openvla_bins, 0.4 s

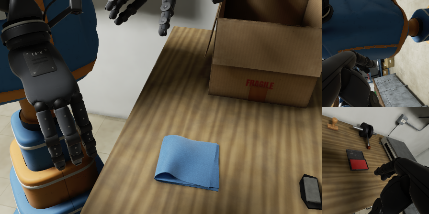R -143 34 492, -1 78 63, 52 54 -66, 96, tips 17 -13 122, 29 106 124, 6 107 125, -18 107 121. L -45 -176 657, -46 86 -20, 84 35 -41, 96, tips 17 13 122, 29 -106 123, 6 -107 125, -18 -107 121. Camera 560, 0 -78 -63

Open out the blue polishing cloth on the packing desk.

128 128 128 128 128 128 255 128 128 128 128 128 128 128 128 128 128 128 128 132 128 134 132 134 126 255 128 128 128 128 128 128 128 128 128 128 128 128
